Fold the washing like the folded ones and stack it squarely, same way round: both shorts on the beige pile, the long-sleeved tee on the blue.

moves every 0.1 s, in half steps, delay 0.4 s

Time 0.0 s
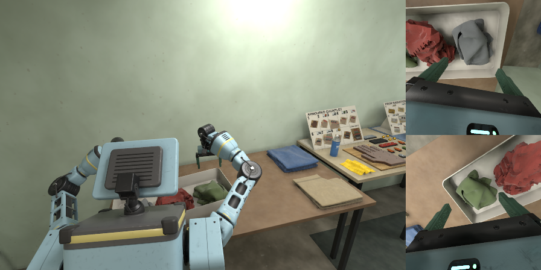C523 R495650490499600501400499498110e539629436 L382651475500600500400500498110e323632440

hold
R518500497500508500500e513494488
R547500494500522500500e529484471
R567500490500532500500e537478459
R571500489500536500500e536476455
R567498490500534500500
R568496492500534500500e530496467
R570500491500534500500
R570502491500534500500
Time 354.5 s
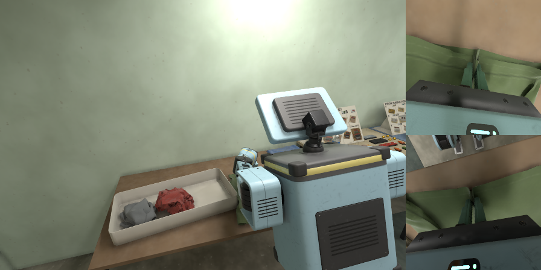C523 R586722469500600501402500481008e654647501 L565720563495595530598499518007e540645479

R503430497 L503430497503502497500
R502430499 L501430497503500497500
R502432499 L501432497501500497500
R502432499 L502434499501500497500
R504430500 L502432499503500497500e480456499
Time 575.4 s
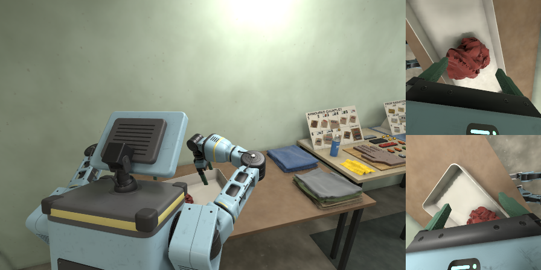C523 R493654472521598504474510404110e539606418 L423652491484597515527489596110e357606469

R433542479499478507486 L496544555494478491484
R436542476497478508500 L496544553494480491500
R436544476497478510490 L496544555494480491489
R435544477499478509500e477522518 L496544555495478493500
R433544477499478507489 L498544555495478493490
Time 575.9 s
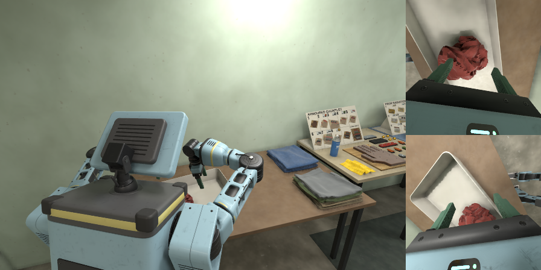C523 R483661468516598506486508401083e536611421 L423660500487599510514492599083e358612470

R435544477497478508500 L498546553494478491500
R433544477497478510490 L496544553494478491489e526520500
R433544477499478509500 L494546554494480491500
R435544477499478507490 L495544558494480491490
R437544478499480507500 L496544555495480493500
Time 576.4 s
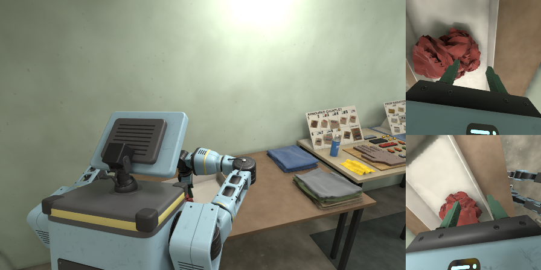C523 R465673462508599506506506400057e529618427 L422672514492600502494498600058e363620471

R442538480499482507500 L499540550497480493500
R462524485498486505500 L500526532499486496500
R484510493499494503500 L501512513
hold
hold
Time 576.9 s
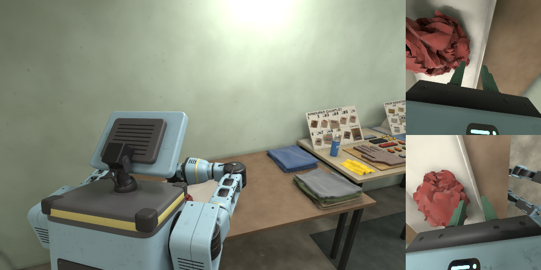C523 R447685456500600505525505403037e520626431 L421683529500600495475505597036e376626471

hold
hold
L498498501
hold
hold
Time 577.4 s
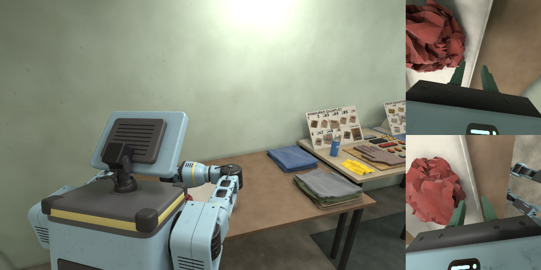C523 R444687455498600505529505404037e519627431 L421686532501600494471506596036e379627470

hold
R500526500500500500503 L501526502499500498503
R501550502500500500496 L502552499499500498496
R501564502e497530499 L502566499500500500500
R501560502500500500496 L501560502500500500491
R500560496 L501562502
